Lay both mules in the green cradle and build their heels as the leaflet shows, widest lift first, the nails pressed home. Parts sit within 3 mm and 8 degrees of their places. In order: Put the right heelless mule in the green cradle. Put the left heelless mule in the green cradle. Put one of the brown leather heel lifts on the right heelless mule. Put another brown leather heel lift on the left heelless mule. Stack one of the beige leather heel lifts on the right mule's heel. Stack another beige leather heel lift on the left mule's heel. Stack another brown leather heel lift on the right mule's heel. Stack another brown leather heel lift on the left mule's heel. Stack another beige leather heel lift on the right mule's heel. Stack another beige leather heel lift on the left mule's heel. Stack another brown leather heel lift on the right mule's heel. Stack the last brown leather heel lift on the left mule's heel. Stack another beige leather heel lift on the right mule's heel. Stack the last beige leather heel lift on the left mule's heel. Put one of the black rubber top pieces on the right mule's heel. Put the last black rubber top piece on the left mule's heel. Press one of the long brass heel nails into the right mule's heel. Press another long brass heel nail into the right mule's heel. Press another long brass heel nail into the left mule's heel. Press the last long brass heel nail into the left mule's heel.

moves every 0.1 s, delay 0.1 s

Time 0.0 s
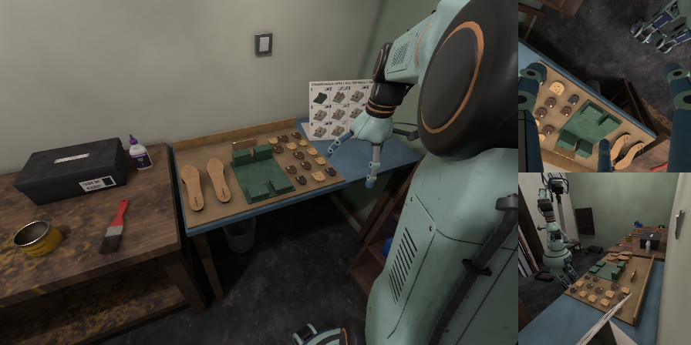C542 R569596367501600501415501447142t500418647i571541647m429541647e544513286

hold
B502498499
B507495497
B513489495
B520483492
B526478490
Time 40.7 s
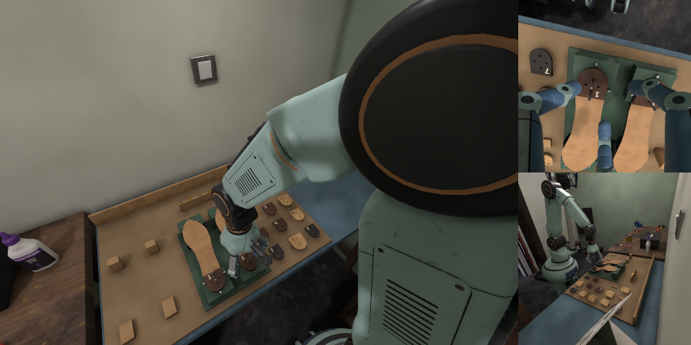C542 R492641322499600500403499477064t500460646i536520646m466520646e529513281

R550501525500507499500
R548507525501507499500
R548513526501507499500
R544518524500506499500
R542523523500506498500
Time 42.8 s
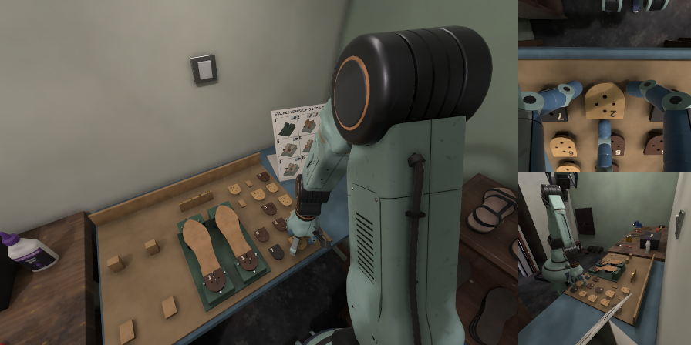C542 R533662344500600500400500495062t500461647i533519647m466519647e535522305

hold
Rt500506500m504498500
Rt500506500i495497500m504498500
Rm504498500
Rt500502499i497498499m502499499
R500501500t500506498i492495497m507496498
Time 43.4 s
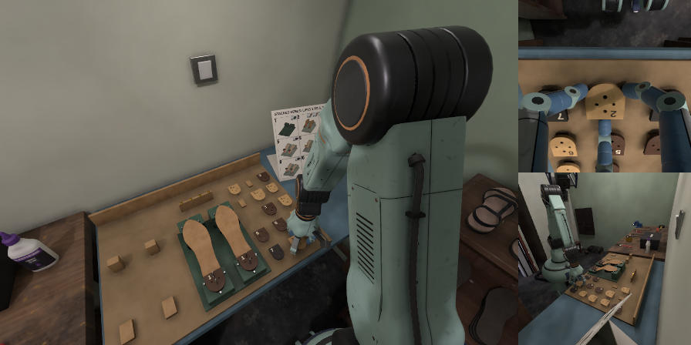C542 R533662344500600500400500495049t500468647i528517647m471517647e535522305

Rt500510496i487492494m512493495
Rt500512496i486491494m514492495
hold
R497496499
R493490497
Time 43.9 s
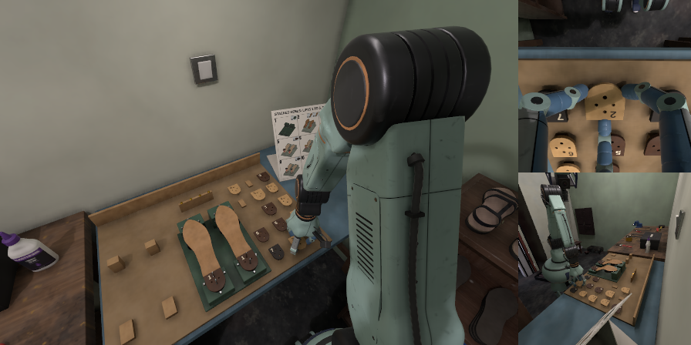C542 R533662344500600500400500495047t500469647i527516646m472516646e535522305

R486481494
R479471492
R472465489
R467464487
R461469485
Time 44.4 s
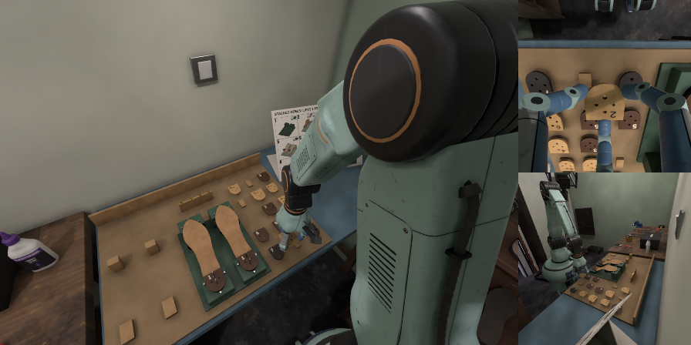C542 R521646339500600501400500496047t500469647i527516646m472516646e534514288

R456476483
R453485481
R453493481
R458498483
R467500487
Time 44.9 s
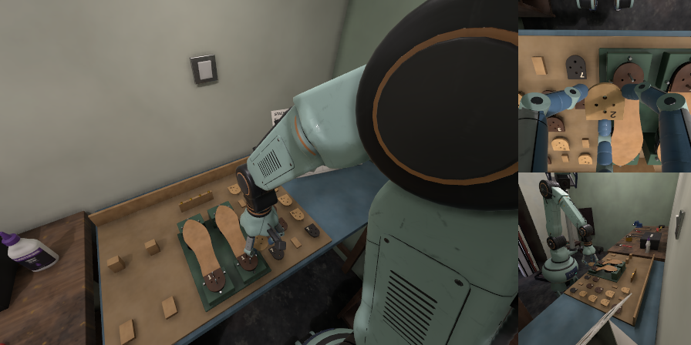C542 R497639329500600501400500496047t500469647i527516646m472516646e532513281

R479501492
R491501497
hold
hold
hold
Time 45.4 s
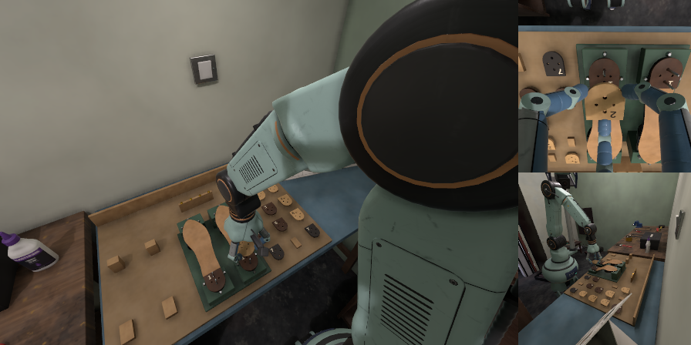C542 R491639327500600500400500496047t500469647i527516646m472516646e530513281

hold
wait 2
R503506496
R505512492
R505513492
R504512494
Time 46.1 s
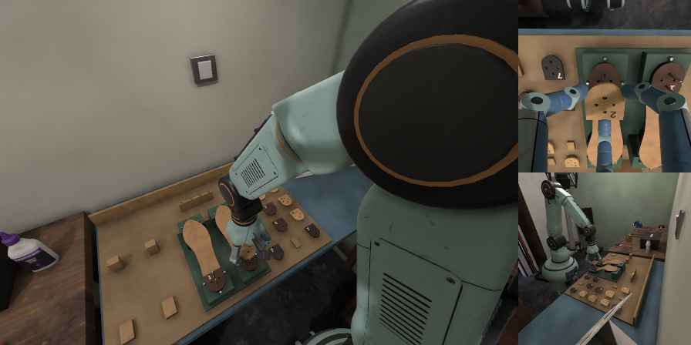C542 R493642325499600500400499496047t500469647i527516646m472516646e529513282

R502509497
R500505500
R499503501
R499504501
R499508501
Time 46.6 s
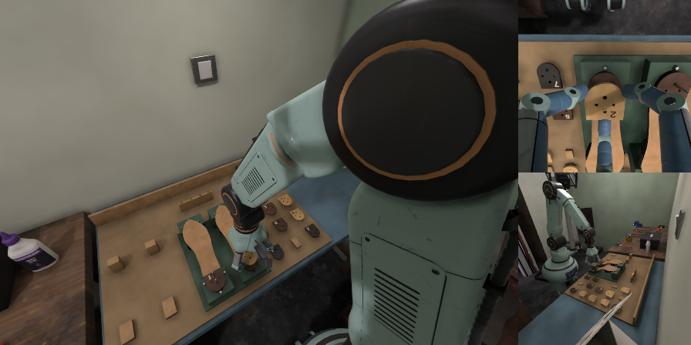C542 R493646324499600500400499496047t500469647i527516646m472516646e527514284

R500512500
R501513500
R500511500
R500507500
hold
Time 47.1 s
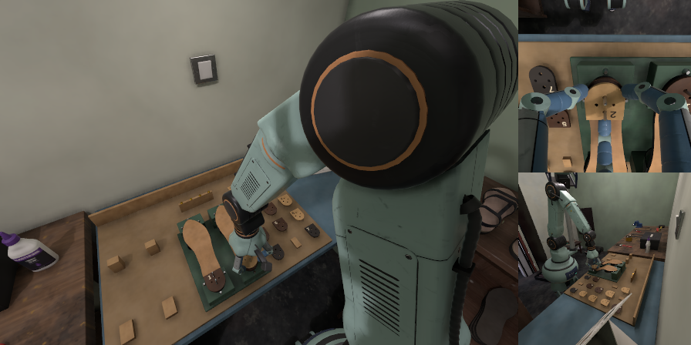C542 R493652324499600500400499495047t500469647i527516646m472516646e524516288

hold
hold
Rt500506498i494495498m507496498
Rt500501500i499500500m501500500
Rt500498500i502501500m498501500
Rt500496500i503502500m496502500
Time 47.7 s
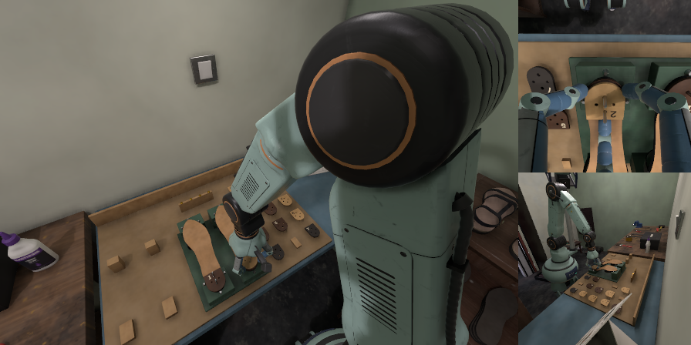C542 R493652324499600500400499495050t500468647i529517647m471517646e524516288

Rt500493500i505503500m494503500
Rt500494500
Rm498501500
Rt500499500
R500494500i501500500
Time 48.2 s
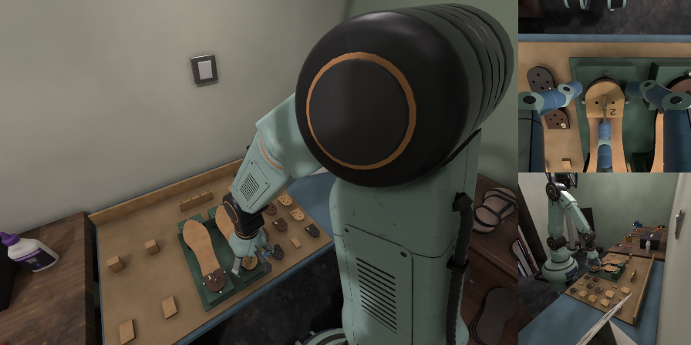C542 R493652324499600500400499495062t500461647i533520647m466519646e524516288

R500485500
R501479510
R502479526500501499500
R503484541
R504491551500502500500
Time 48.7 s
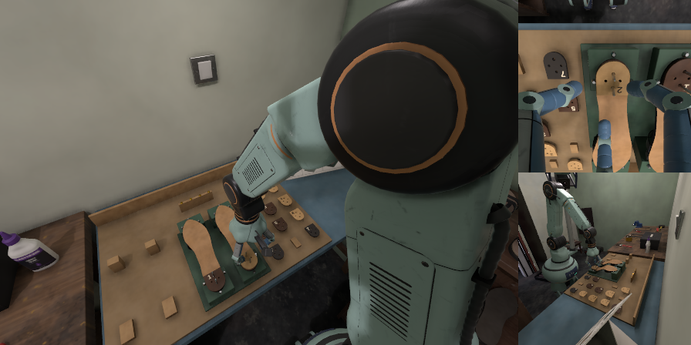C542 R494643334500600500400500496062t500461647i534519647m466519646e527515287

R505496554
R505497555500502500500
R505499554501502500500
R505502555501502500500
R505506555501502500500
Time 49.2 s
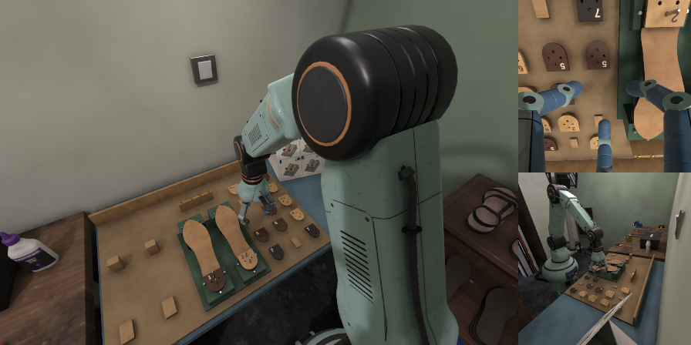C542 R496641364499600499400499500062t500461647i534519647m466519646e524523303

R505512554501502500500
R504519550501502500500
R504524547501502499500
R504524541501502499500
R502520531
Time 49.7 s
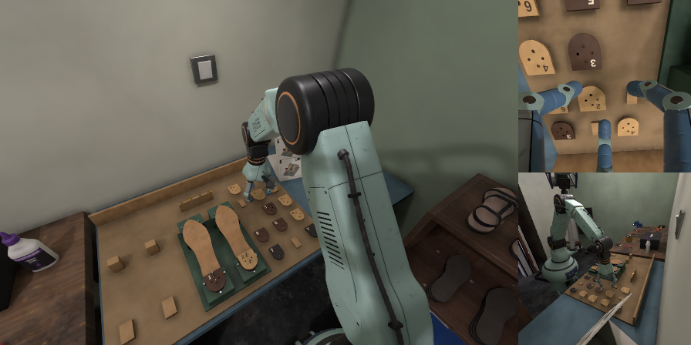C542 R499651390500600499400500504062t500461647i534519647m466519646e521539323

R501513519
hold
R500501501
hold
hold
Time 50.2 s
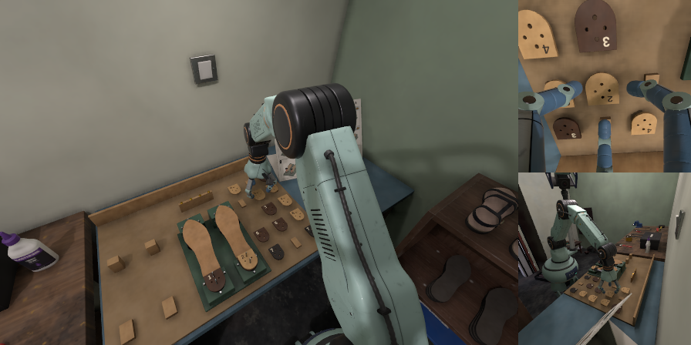C542 R499654395500600500400500504062t500461647i534519647m466519646e520543327

R502509501500501501500
R503517501
R503519501500501500500
R501515500
R500509500
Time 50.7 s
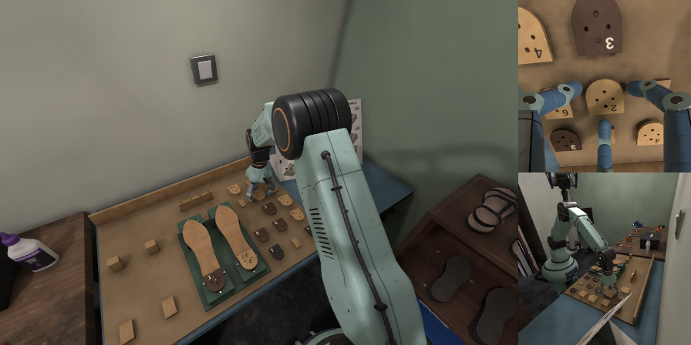C542 R500661395500600500400500505062t500461647i534519647m466519646e520546329

hold
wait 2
Rt500505500i496498500m508495500
hold
Rt500505500i496498500m504498500
Rt500505500i496498500m503498500
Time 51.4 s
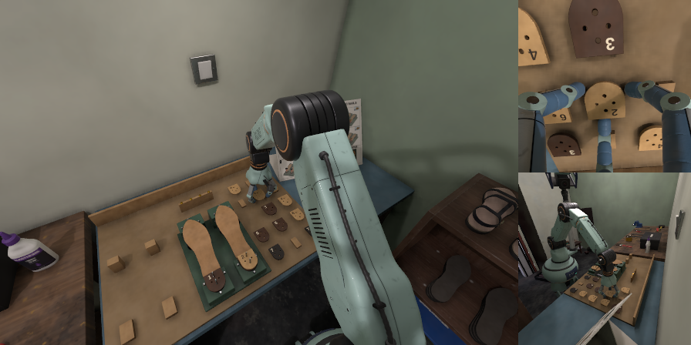C542 R500662395500600500400500505051t500466647i530518647m473516646e520547330

Rt500505500i496498500
Rt500502499i498498499
Rt500505498i493495498m507496498
Rt500509496i488492495m513493495
Rt500511496i486491495m514492494
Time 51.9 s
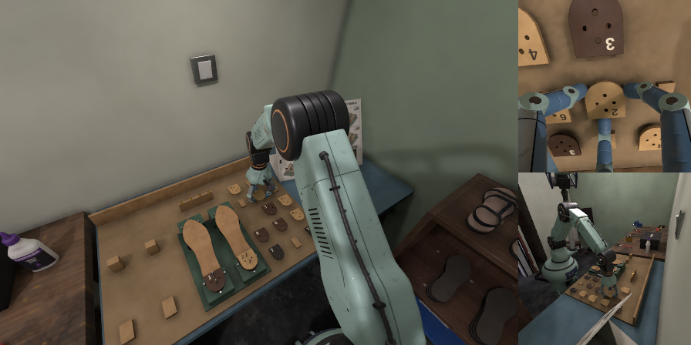C542 R500662395500600500400500505048t500468646i529517646m474515646e520547330

Rm513493495
R499497497t500511497m512493496
R497492493
R495484486
R492476478
